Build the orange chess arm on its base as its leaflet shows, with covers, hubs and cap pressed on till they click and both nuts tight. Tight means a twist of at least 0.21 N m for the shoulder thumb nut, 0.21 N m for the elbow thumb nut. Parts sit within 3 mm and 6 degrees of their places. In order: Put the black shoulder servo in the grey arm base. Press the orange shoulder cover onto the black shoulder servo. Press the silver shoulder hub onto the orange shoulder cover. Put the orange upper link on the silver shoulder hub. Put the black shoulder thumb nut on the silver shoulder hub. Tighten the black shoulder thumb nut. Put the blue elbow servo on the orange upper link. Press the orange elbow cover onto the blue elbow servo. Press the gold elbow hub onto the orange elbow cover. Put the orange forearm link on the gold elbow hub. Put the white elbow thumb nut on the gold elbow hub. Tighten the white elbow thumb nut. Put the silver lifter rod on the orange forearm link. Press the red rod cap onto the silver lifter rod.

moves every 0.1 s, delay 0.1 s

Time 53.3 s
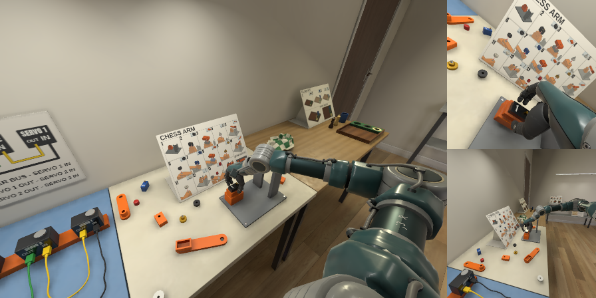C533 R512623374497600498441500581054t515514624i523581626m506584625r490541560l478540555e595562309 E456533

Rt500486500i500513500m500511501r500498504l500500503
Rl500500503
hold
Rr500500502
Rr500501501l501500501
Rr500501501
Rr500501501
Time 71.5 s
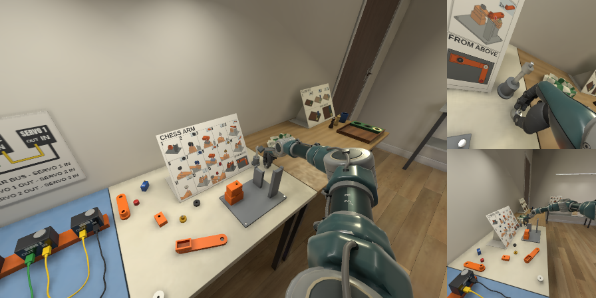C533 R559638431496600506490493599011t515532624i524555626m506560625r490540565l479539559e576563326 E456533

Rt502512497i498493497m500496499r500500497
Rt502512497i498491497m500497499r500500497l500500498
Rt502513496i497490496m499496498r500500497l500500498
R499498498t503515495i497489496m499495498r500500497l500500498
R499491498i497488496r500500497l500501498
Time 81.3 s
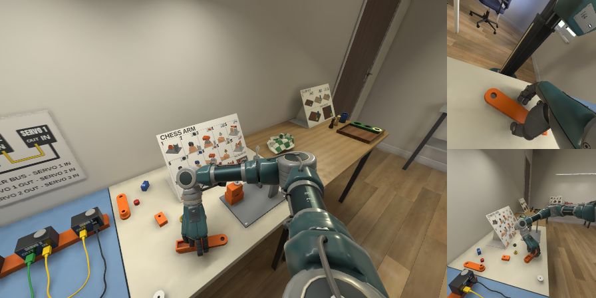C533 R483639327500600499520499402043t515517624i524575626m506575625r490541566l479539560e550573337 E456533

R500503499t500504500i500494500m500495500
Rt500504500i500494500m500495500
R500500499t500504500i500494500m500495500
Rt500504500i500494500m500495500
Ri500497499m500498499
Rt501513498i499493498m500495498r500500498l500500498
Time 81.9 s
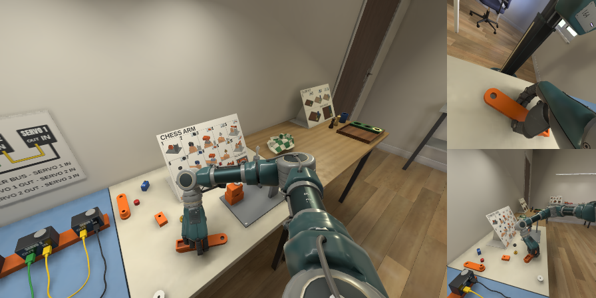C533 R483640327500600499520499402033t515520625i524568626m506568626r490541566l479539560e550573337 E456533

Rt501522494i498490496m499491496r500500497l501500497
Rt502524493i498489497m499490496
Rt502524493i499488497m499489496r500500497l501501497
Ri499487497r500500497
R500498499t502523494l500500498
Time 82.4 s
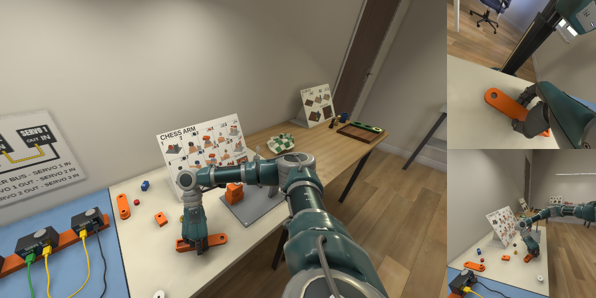C533 R483640327500600499520500402030t515522624i523568625m506568625r490540562l479540556e550573337 E456533

R500490499r500500497l500500498
R500480500500502500500
R502470504500512500500r500501497l500501498
R504465510500524500500
R508465518500533500500
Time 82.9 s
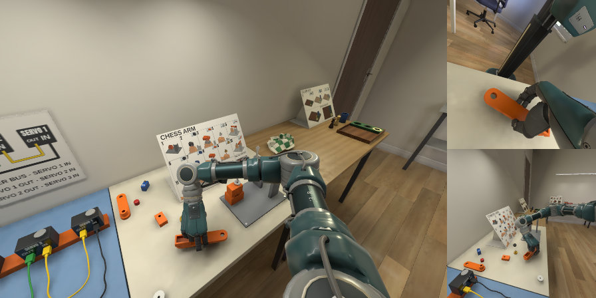C533 R483633327500600499513499401030t515522624i524567626m506568625r490541558l479540553e553571337 E456533

R511468525500537500500r499501499l500501499e535481488
R514475532500538500500
R515481537500538500500
R516486539500539500500r500501499l500500499
R516489539501539500500
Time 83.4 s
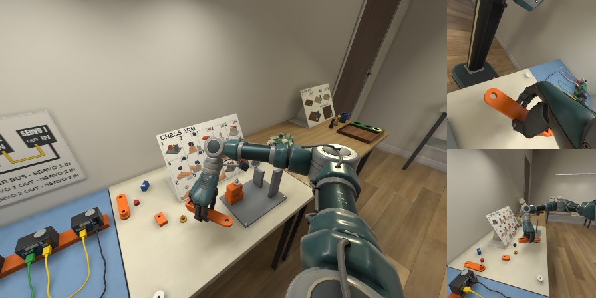C533 R490617344500600499444499417030t515522624i524567626m506568625r490542557l478542551e572562329 E456533

R516489539501538499500
R517489539501538499500
R519488538501539500500
R522487536501539500500
R525486533501538500500
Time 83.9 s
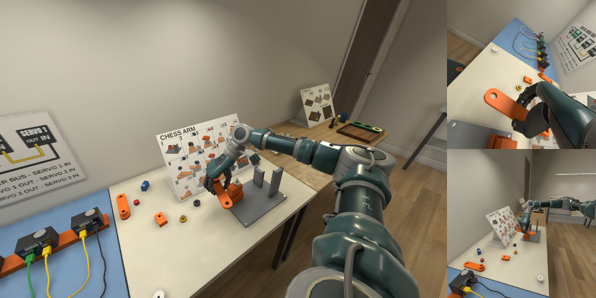C533 R499612365501600499403500474030t515522624i524567626m506568625r490543556l478542551e583559321 E456533

R528485530501538500500
R531484526501538500500
R534484522501539500500
R536484519501539500500
R536486517501538500500e517496481
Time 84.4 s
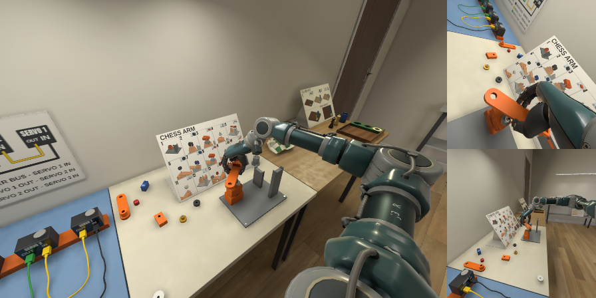C533 R513605379500600499407501536030t515522624i524567626m506568625r490543556l478542551e591555313 E456533

R532497514501536499500
R525510511501531500500
R515519505500520500500
R506518501
R501511499
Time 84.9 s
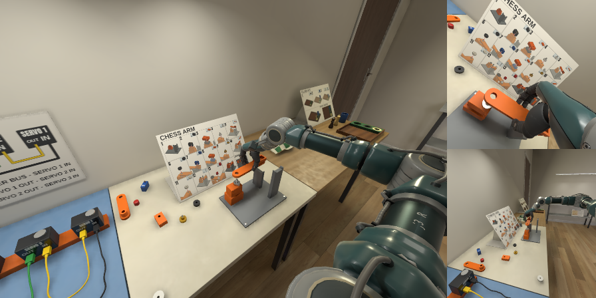C533 R528608387500600500442500582030t515522624i524567626m506568625r490543556l478542551e597553306 E456533

R499503499501500499500
R499500498
hold
hold
hold
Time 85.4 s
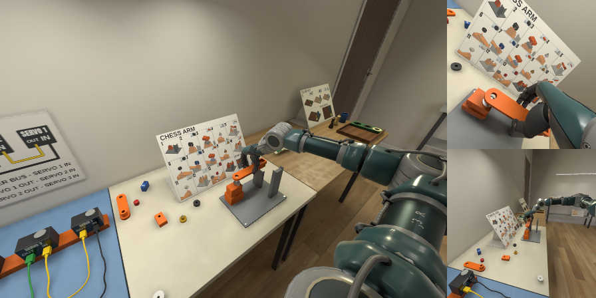C533 R528610387501600500443500582030t515522624i524567626m506568625r490543556l478542551e597553306 E456533

R500504498
R500508498499500501500
R500509498
R499507498
R499506498
R499506498
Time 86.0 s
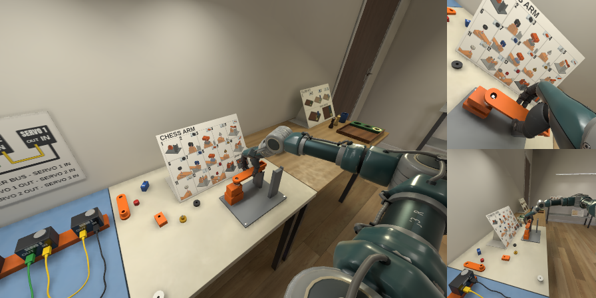C533 R528614387500600499443501582030t515522624i524567626m506568625r490543556l478542551e596553307 E456533

R500505499
R500505499
hold
hold
R500499499
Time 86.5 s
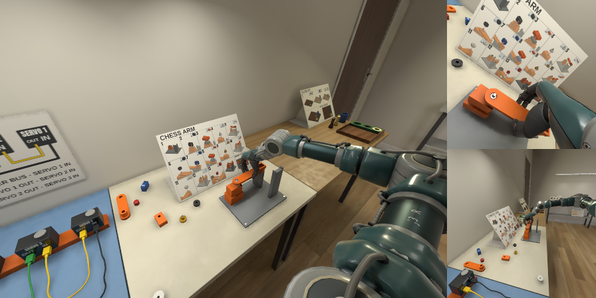C533 R528616387500600499443501582030t515522624i524567626m506568625r490543556l478542551e596553307 E456533

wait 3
Rt502520495i498489497m500491497
R499500498t501509498i499495499m500496499
R499501498t500499500i500501500m500501500
Rt500499500
Rt500499500i500502500m500502500
Rt500498500i500502500m500502500
Rt500496500i500505500m500505500
Rt500493500i500509500m500508500r500498503l500499501
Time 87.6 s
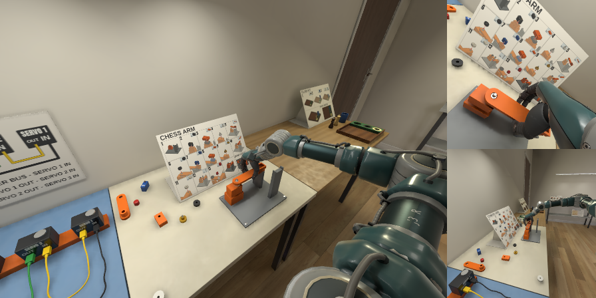C533 R528616387500600499443501582037t515519624i523570626m506571625r490543556l478542551e596553307 E456533

Rt500496500m500507500r500498506l501498506
Rr500499504l501499504
Rr500500502l501498504
Rt501501500r500500502l501498503
hold
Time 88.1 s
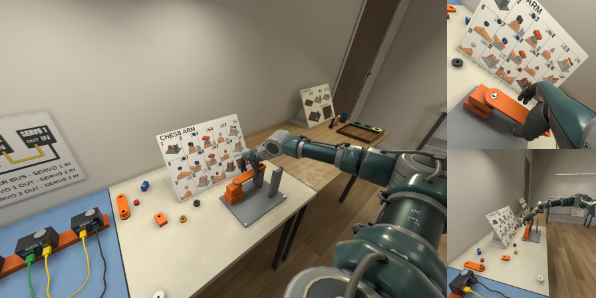C533 R528616387500600499443501582050t514514624i524579626m506578625r490541561l479540555e596553307 E456533

Rr500500502l500500502
R500498499r500500502
R500497499r500500502
R500495499r500500502l500501501
R500489498
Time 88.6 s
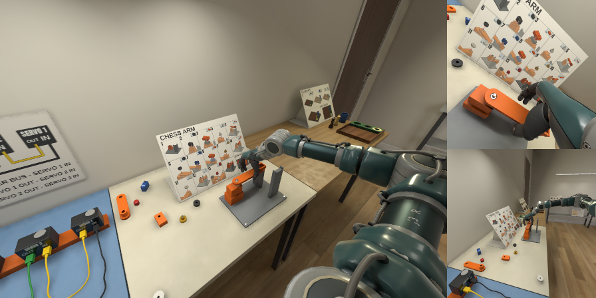C533 R528615387500600499443501582049t515515624i524579626m506578625r490541565l479539559e596553307 E456533

R499481498500499500500
R491474496500490500500
R480472492500478500500
R467483488500469500500
R458499485500464500500
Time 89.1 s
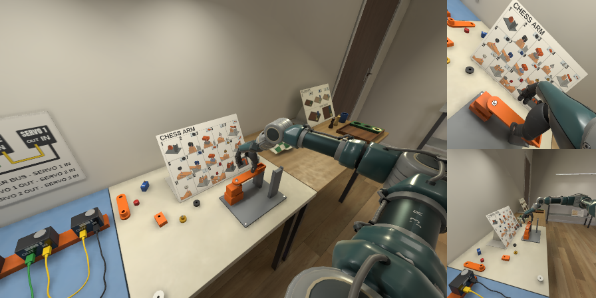C533 R520605384500600500423501563049t515515624i523579626m506579625r490541566l478539559e594554310 E456533

R453509484500462500500
R452511484500461500500
R453511483500461501500
R453511483500461501500
R453512483500462500500
